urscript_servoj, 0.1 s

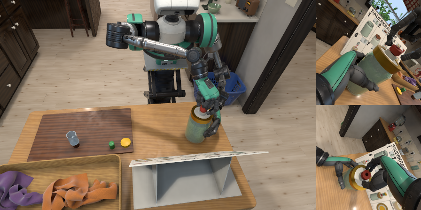R joints 122 18 -101 82 -89 60 -153, 583 43 203, 7 -10 -99, 79 61 0, 38, tips 15 20 125, 24 73 126, 6 73 125, -10 40 64, -22 39 58. L joints 23 29 -23 109 46 -29 71, 583 49 90, 28 -94 -20, -96 -28 -1, 93, tips 15 8 124, 21 -101 126, 4 -99 126, -13 -98 123, -28 -94 107. Torso joints 234. Base. Camera 1069 -250 760, -67 14 -73, 15 99 5
servoj([2.1334, 0.3221, -1.7684, 1.4258, -1.5558, 1.0420, -2.6686]) # right
rq_move(154) # right
set_thumb([0.015, 0.020, 0.125]) # right
set_index([0.024, 0.073, 0.126]) # right
set_middle([0.006, 0.073, 0.125]) # right
set_ring([-0.010, 0.040, 0.064]) # right
set_little([-0.022, 0.039, 0.058]) # right
servoj([0.4061, 0.4988, -0.3967, 1.8967, 0.8031, -0.5053, 1.2414]) # left
rq_move(8) # left
set_thumb([0.015, 0.008, 0.124]) # left
set_index([0.021, -0.101, 0.126]) # left
set_middle([0.004, -0.099, 0.126]) # left
set_ring([-0.013, -0.098, 0.123]) # left
set_little([-0.028, -0.094, 0.107]) # left
set_torso([0.234])
set_base([0.000, 0.000, 0.0000])

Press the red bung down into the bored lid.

servoj([2.1753, 0.2806, -1.8036, 1.4478, -1.6226, 1.0731, -2.6305]) # right
rq_move(172) # right
set_thumb([0.015, 0.025, 0.125]) # right
set_index([0.024, 0.069, 0.126]) # right
set_middle([0.006, 0.069, 0.125]) # right
set_ring([-0.010, 0.040, 0.066]) # right
set_little([-0.021, 0.039, 0.059]) # right
servoj([0.4088, 0.4982, -0.3966, 1.8951, 0.8034, -0.5111, 1.2442]) # left
rq_move(48) # left
set_thumb([0.016, -0.019, 0.127]) # left
set_index([0.021, -0.091, 0.128]) # left
set_middle([0.003, -0.082, 0.125]) # left
set_ring([-0.012, -0.094, 0.123]) # left
set_little([-0.028, -0.094, 0.108]) # left
set_base([0.000, 0.000, -0.0002])
